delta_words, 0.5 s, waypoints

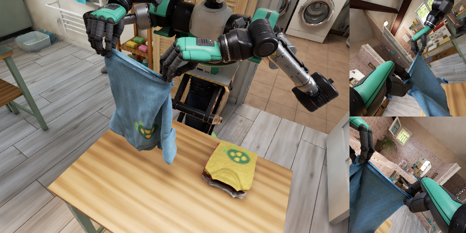R -165 303 550, -14 86 -49, -23 -51 -83, 0, tips 17 45 122, 22 57 126, 4 55 124, -12 50 122, -28 53 109. L 8 303 463, -50 87 3, 86 50 -4, 0, tips 16 -42 123, 20 -58 126, 5 -56 126, -14 -53 123, -28 -51 109. Base. Camera 745, 4 70 71, 100 -6 0

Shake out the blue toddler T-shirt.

R left 2 tipaway 0t501516492i498484494m500495498r500500500l500500500 L right 1 near 2 tipaway 0 close 1t502477490i500518493m500510495r502507497l500500500 B500500500
